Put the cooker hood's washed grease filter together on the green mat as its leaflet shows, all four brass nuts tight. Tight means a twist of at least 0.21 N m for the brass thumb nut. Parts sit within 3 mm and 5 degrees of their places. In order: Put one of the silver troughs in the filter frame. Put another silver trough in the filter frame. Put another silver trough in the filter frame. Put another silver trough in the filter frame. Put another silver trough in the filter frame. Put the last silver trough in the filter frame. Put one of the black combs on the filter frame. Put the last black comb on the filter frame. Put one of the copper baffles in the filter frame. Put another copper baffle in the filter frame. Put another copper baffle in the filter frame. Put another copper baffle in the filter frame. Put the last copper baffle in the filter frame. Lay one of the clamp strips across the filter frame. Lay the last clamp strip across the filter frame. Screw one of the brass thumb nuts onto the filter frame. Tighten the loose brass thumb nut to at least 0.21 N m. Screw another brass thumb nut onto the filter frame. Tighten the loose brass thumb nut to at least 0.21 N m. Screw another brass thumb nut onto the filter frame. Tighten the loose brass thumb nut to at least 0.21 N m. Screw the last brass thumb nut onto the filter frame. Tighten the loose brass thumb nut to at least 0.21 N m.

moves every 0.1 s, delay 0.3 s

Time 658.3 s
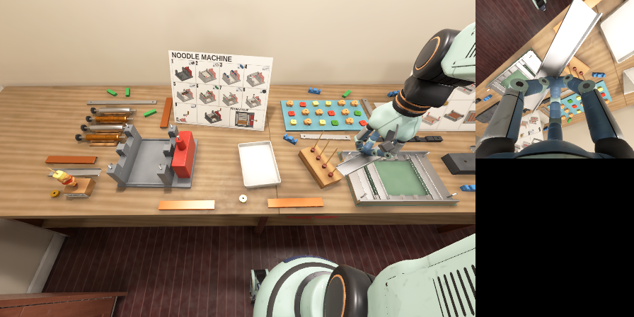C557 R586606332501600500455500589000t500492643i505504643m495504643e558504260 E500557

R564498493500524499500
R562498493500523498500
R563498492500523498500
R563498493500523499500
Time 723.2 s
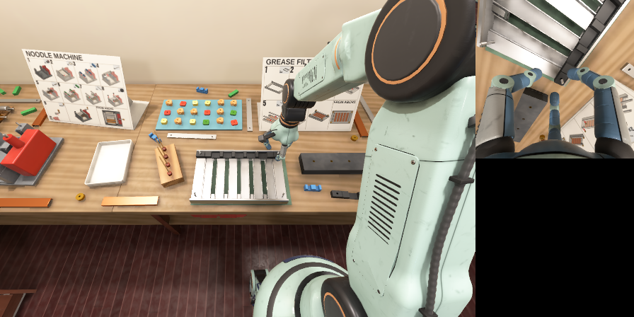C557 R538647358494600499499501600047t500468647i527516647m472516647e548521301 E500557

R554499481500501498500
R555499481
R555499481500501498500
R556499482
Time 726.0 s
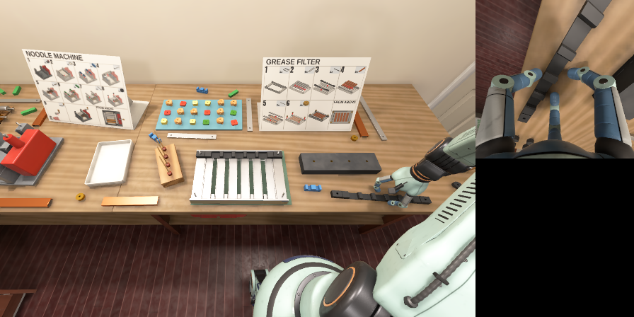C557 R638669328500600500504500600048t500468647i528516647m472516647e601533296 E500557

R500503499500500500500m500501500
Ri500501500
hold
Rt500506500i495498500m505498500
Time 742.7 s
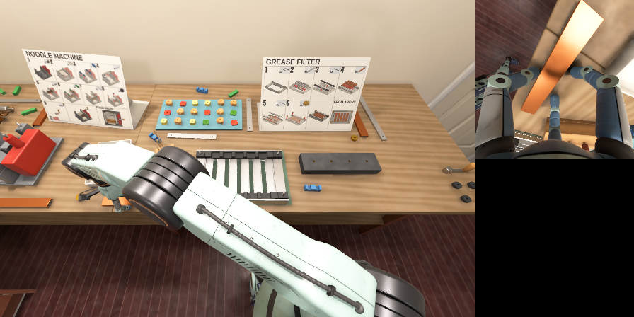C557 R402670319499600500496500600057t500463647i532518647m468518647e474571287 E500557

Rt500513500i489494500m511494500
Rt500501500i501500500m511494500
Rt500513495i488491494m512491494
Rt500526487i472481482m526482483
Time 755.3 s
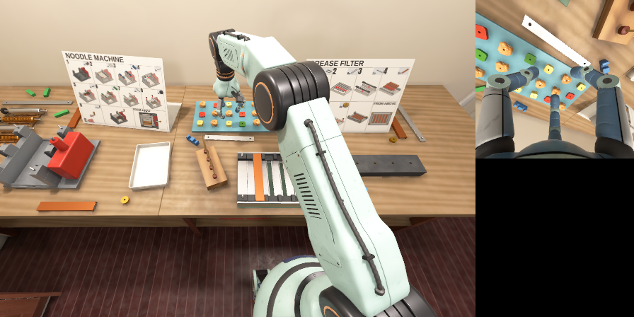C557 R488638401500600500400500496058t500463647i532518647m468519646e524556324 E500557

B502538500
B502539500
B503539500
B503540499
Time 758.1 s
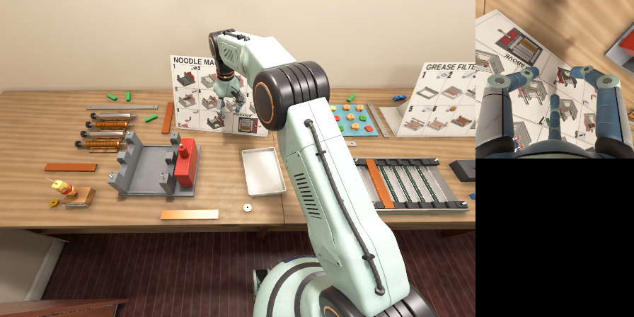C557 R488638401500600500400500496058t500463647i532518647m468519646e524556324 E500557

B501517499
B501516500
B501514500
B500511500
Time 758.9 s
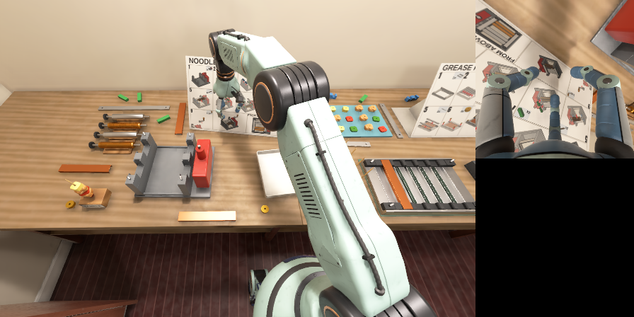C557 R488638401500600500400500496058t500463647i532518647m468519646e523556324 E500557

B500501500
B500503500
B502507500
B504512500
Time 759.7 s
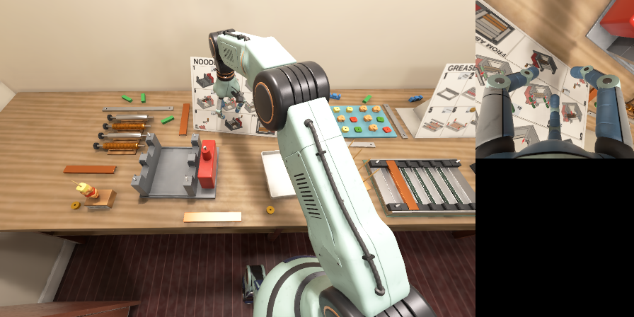C557 R488638401500600500400500496058t500463647i532518647m468519646e523556323 E500557

B510532500
B511534500
B511536500
B511536501
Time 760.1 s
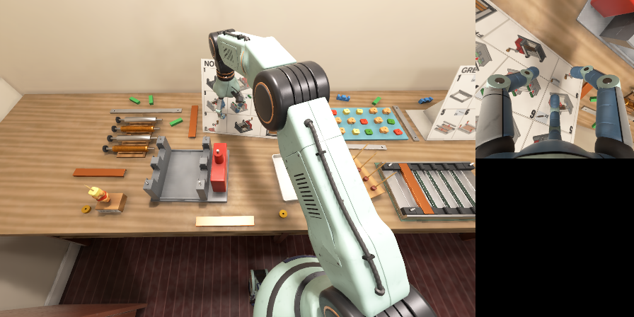C557 R488638401500600500400500496058t500463647i532518647m468519646e524556323 E500557

B511536501
B511536500
B511534500
B511532500
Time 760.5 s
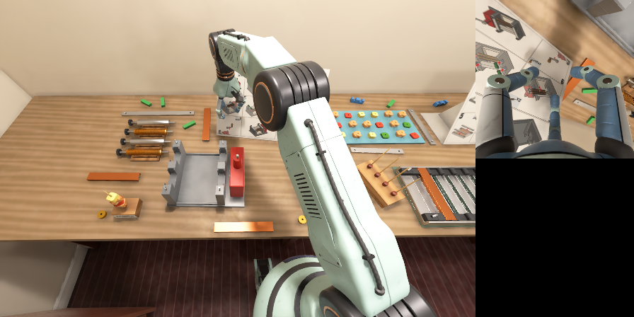C557 R488638401500600500400500496058t500463647i532518647m468519646e525556323 E500557

B510531500
B509528500
B507524500
B506519500
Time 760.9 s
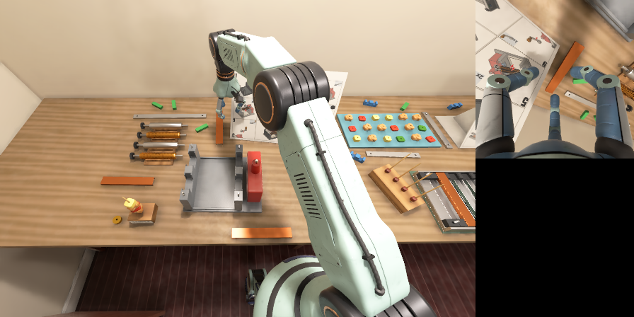C557 R488638401500600500400500496058t500463647i532518647m468519646e524556323 E500557

B505515500
B503510500
hold
hold
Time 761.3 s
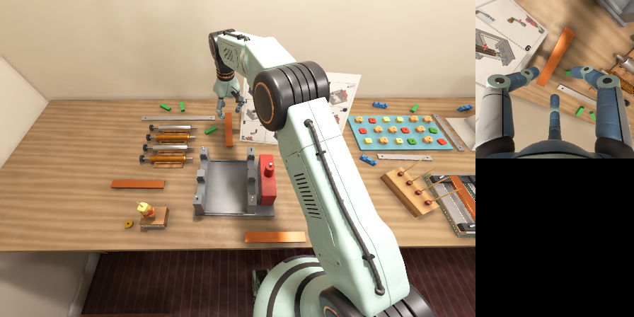C557 R488638401500600500400500496058t500463647i532518647m468519646e523556323 E500557

hold
hold
hold
hold
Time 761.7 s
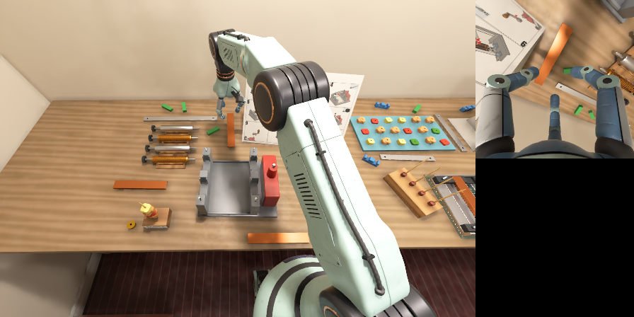C557 R488638401500600500400500496058t500463647i532518647m468519646e522556324 E500557

hold
R500514500500499500500
R500528500500498500500
R500534501
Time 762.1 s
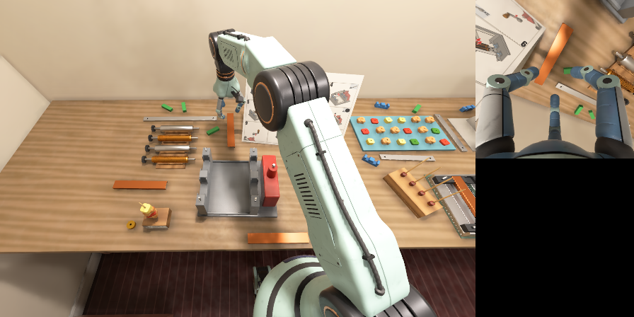C557 R488638401500600500400500496058t500463647i532518647m468519646e522556324 E500557

R500531501501499500500
R500519500
hold
hold
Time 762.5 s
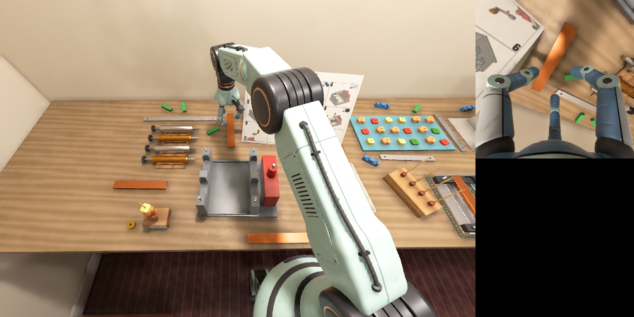C557 R488649401500600500400500494058t500463647i532518647m468519646e522560325 E500557

hold
hold
R499512504
R498524508499499500500
R497529509
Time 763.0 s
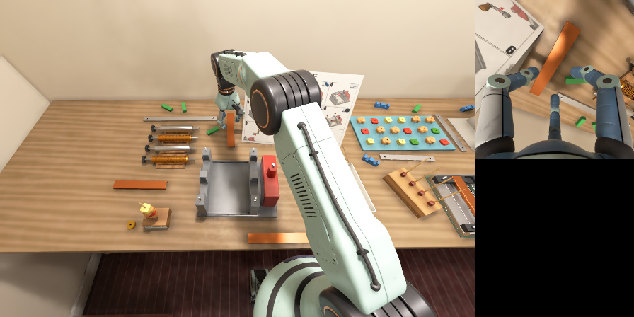C557 R488652401500600500400500494058t500463647i532518647m468519646e521562326 E500557

R498527507
R499523503
R500519500
R500515500
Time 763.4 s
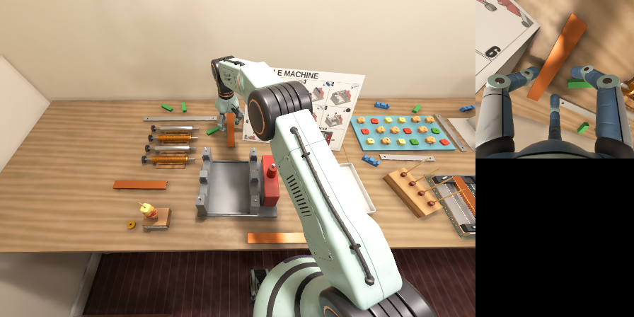C557 R487660404500600499400500493058t500463647i532518647m468519646e520571329 E500557

R500510500
R500505500
hold
hold
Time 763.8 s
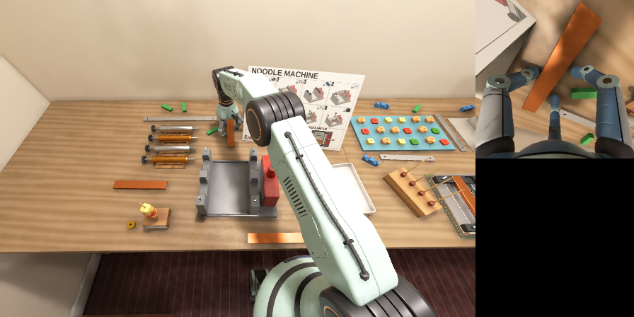C557 R487669405500600499400500493058t500463647i532518647m468519646e520577330 E500557

Rt500512500i490494500m510494500
R500503500
Rt500506500i489494500m510494500
Rt500496500i501500500m510494500
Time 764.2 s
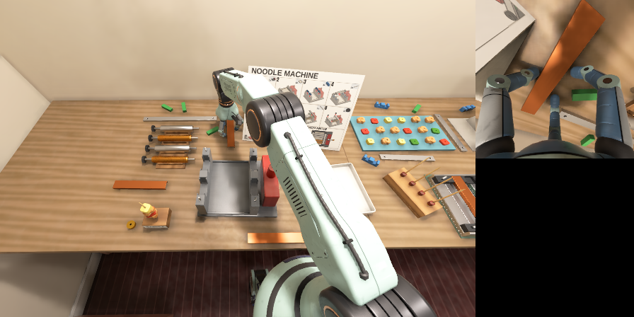C557 R487670405500600500400500493058t500464647i532518646m468519646e520577330 E500557

Rt500509497i492494497m507495497
Rt500525490i475486487m521487488
R501502499t500536481i463479473m534479473
R499500499t500538479i468478474m532477473
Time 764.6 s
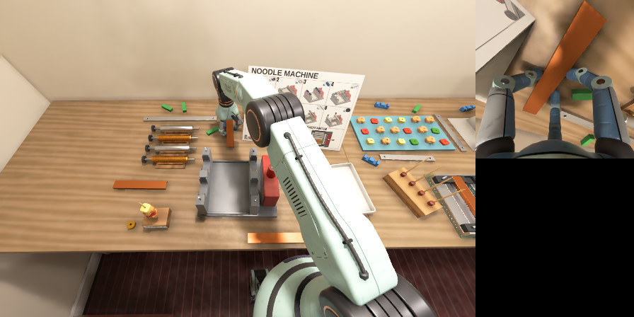C557 R487670405500600500400500493042t500468647i525514647m478514647e520577330 E500557

R499496500i479479479m522479479
R499491500i482479482m519479481
R500484500
R500477500t500536480i482479482
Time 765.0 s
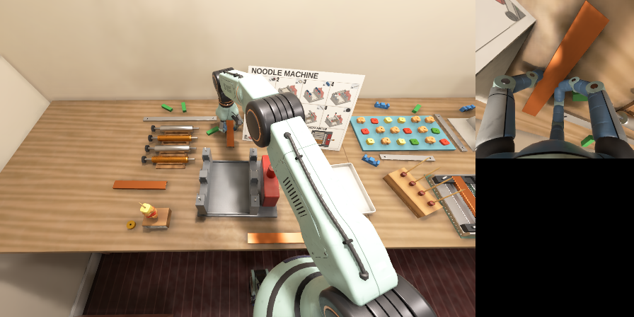C557 R487670405500600500400500493022t500471646i505513639m494513639e520577330 E500557

R500472491
R500471476
R500474468
R501483468
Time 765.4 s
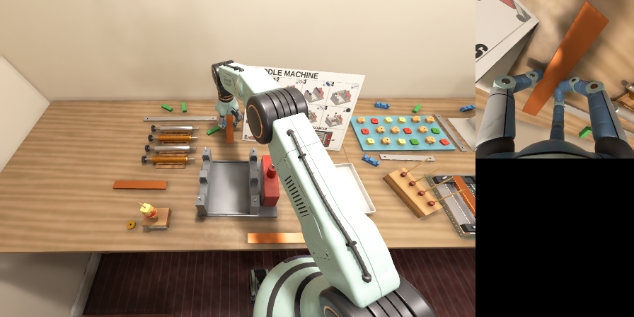C557 R487662404500600500400500493022t500472646i505513639m494513639e520573329 E500557

R501493487
R500497517
R499500533
R500501530
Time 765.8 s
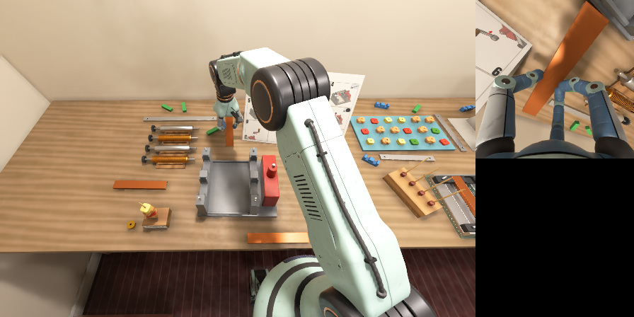C557 R487653393500600500400500493022t500472646i505513639m494513639e521554322 E500557

R501500519
R500500508
hold
hold
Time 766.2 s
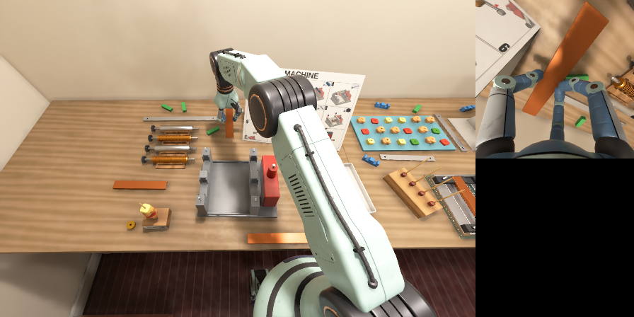C557 R487653403500600499400500493022t500472646i505513639m494513639e521565327 E500557

hold
R500486498
R500470495
R500457484
R501452473
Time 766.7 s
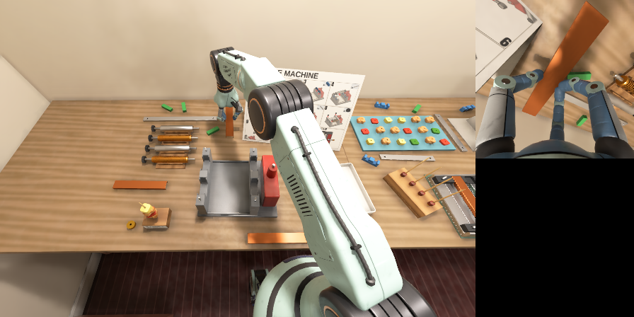C557 R487653405500600500400500493022t500472646i505513639m494513639e521568328 E500557

R501448467
R503450465
R509454462499501500500
R517458459
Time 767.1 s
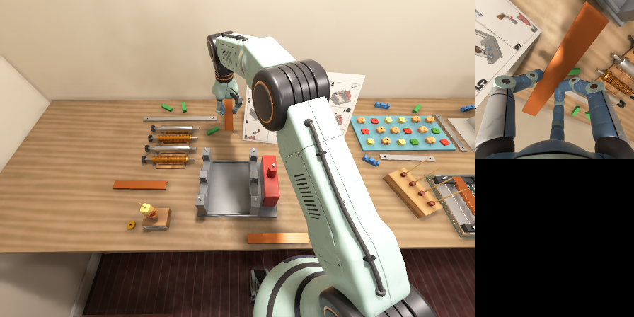C557 R487636398500600500400500493022t500472646i505513639m494513639e522552321 E500557

R527467457
R535476456
R541484457499501500500
R544490459
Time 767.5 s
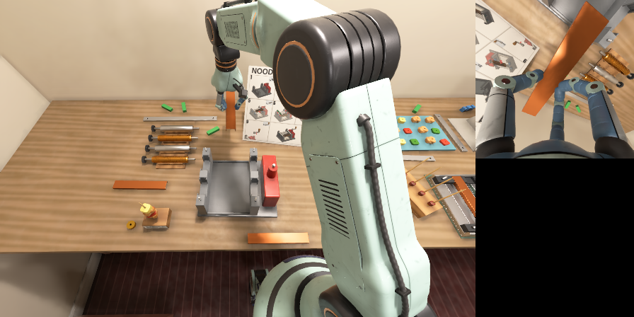C557 R491616382500600500400500494022t500472646i505513639m494513639e528530306 E500557

R547496461499501499500
R549502463
R550511469
R550520477
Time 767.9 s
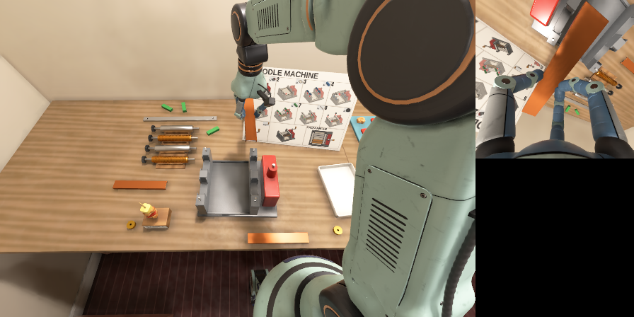C557 R508608364499600501400499495022t500472646i505513639m494513639e540514289 E500557

R544533493
R534543509500501499500
R522547521
R512542526
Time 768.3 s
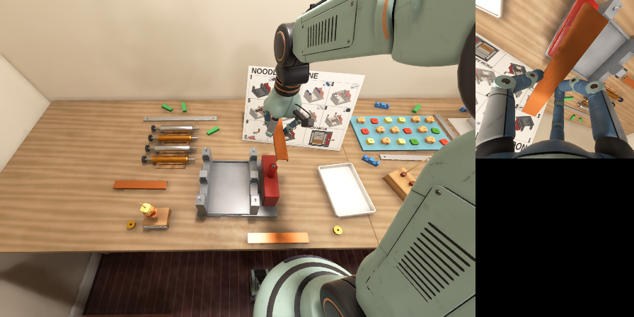C557 R528611352499600500400499495022t500472646i505513639m494513639e549508277 E500557

R505533524
R502524519
R500513510
R500504504
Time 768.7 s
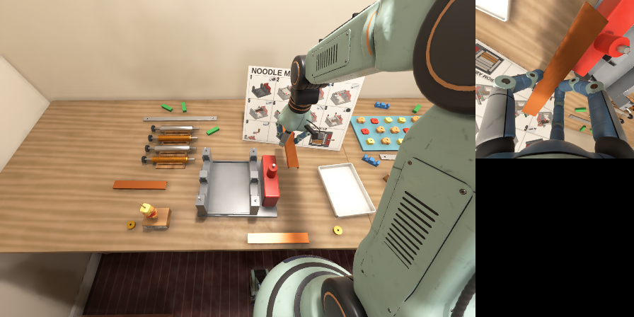C557 R541631358500600500400500496022t500472646i505513639m494513639e550514291 E500557

hold
hold
hold
B499498500
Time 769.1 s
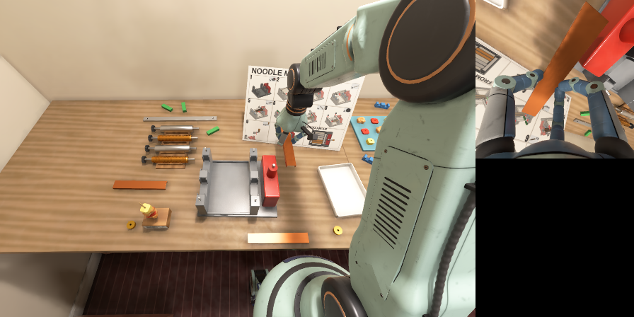C557 R541638363500600500400500496022t500472646i505513639m494513639e549519298 E500557

B498494500
B497490500
B496486500
B494483500
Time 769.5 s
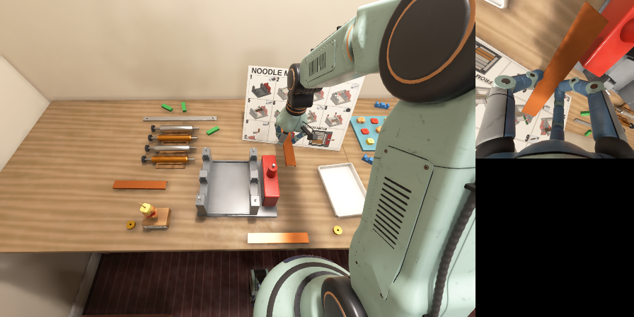C557 R541638363500600500400500496022t500472646i505513639m494513639e550519298 E500557

B493480500
B492476500
B491473500
B490470500
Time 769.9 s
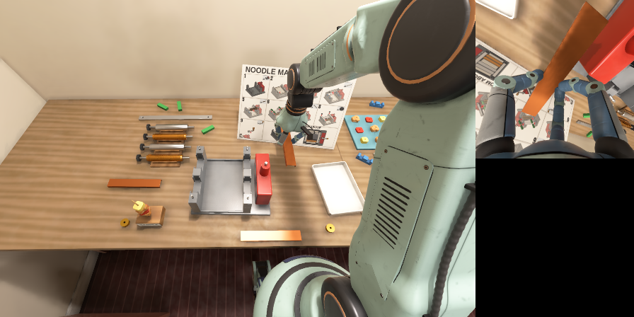C557 R541638363500600500400500496022t500472646i505513639m494513639e548519298 E500557

B489468500
B489467500
B488464500
B488462500
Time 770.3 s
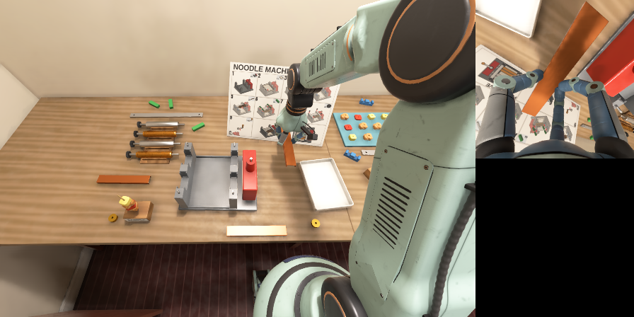C557 R541638363500600500400500496022t500472646i505513639m494513639e550519298 E500557

B488461500
B487462500
B487462500
B487462500
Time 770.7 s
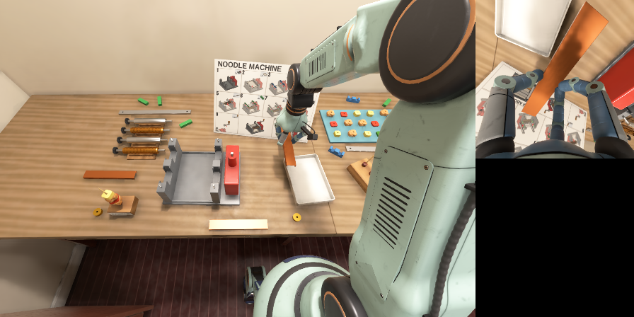C557 R541638364500600500400500496022t500472646i505513639m494513639e547519298 E500557

B488464501
R500500500 B489465501
B489465500
B489467500
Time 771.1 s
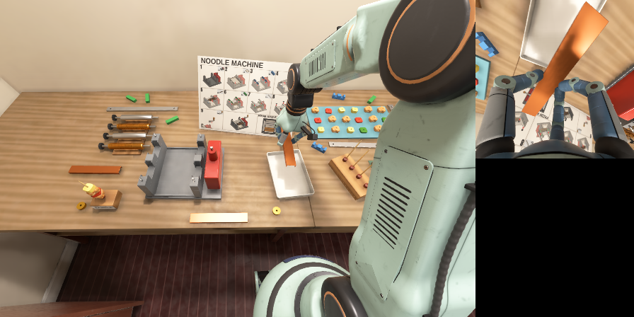C557 R541638364500600500400500496022t500472646i505513639m494513639e547519299 E500557

B490470500
B491474500
B492476500
B493480500
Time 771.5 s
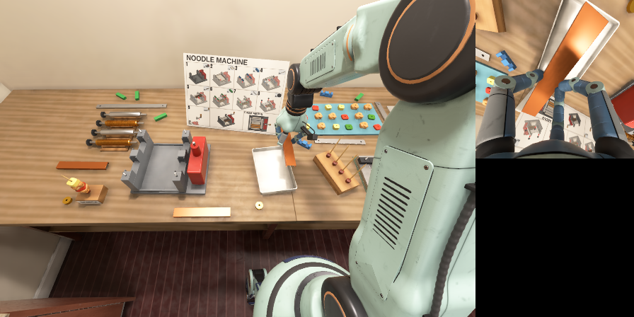C557 R541638364500600500400500496022t500472646i505513639m494513639e547519298 E500557

B494483500
B496486500
B497490500
B498495500
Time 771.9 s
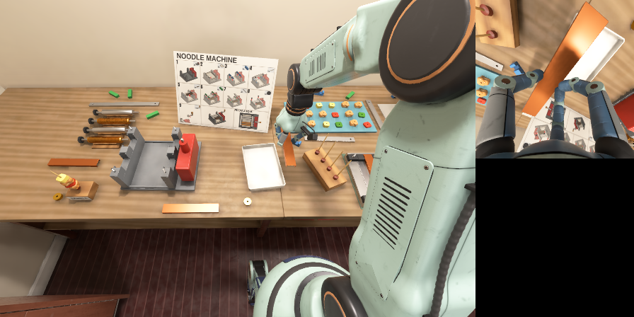C557 R541638363500600500400500496022t500472646i505513639m494513639e549519298 E500557

hold
hold
hold
hold
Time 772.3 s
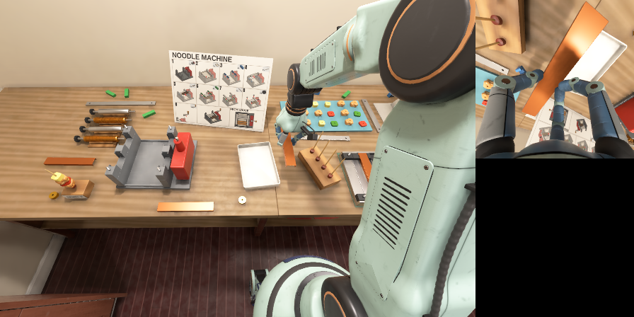C557 R541638363500600500400500496022t500472646i505513639m494513639e549519298 E500557

hold
hold
hold
R511490498
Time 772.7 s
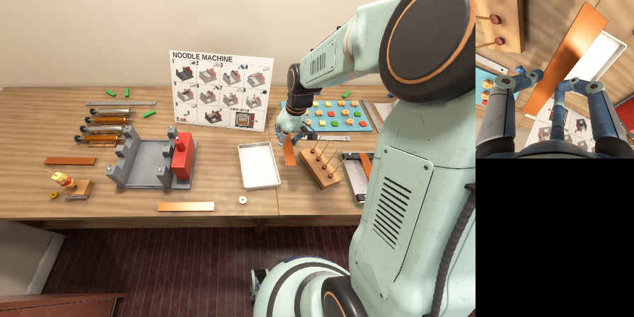C557 R541638363500600500400500496022t500472646i505513639m494513639e549519298 E500557

R523480495
R535469492
R542463490
R546461490499500499500
R549461490
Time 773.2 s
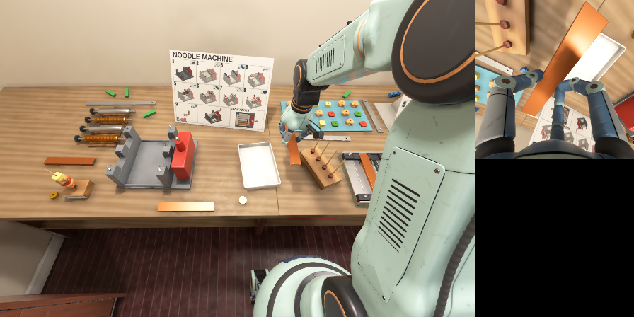C557 R546634363500600500400500496022t500472646i505513639m494513639e552517295 E500557

R550467489
R553472488
R556481488499500498500
R560491487
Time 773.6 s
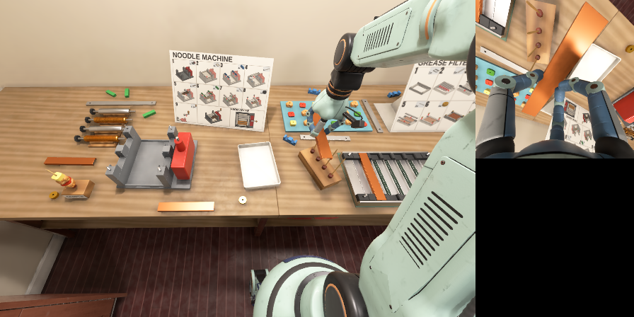C557 R565618359500600500400500496022t500472646i505513639m494513639e558511284 E500557

R559505488
R557517488
R554529489
R549537489500500498500
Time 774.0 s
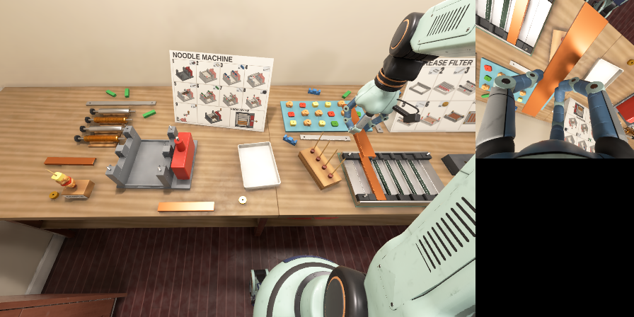C557 R586609355501600500400501496022t500472646i505513639m494513639e564509280 E500557

R545543490
R543545491
R541546492
R539548492500500498500
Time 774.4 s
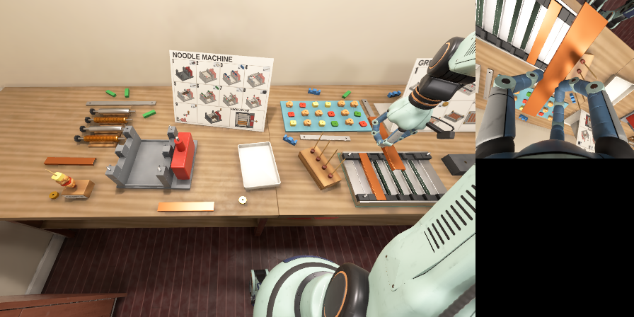C557 R613620349502600499400502496022t500472646i505513639m494513639e574514285 E500557

R534548493
R528546494
R516540496
R505531498
